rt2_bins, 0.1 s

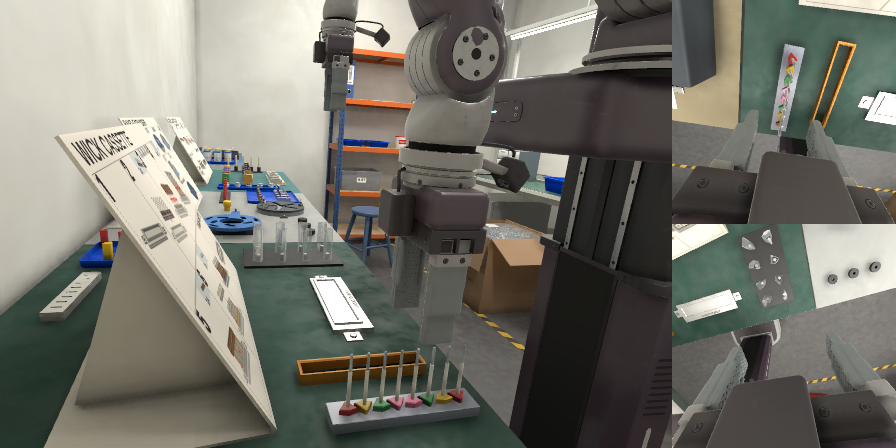R 283 -301 321, 0 0 -100, 0 -100 0, 94. L 263 208 117, 0 -1 -100, 8 -100 1, 58. Base. Camera 406 539 284, -16 -96 -24, -99 15 6

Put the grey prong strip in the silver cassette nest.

0 128 128 128 128 128 128 0 128 128 128 128 128 128 89 128 128 128
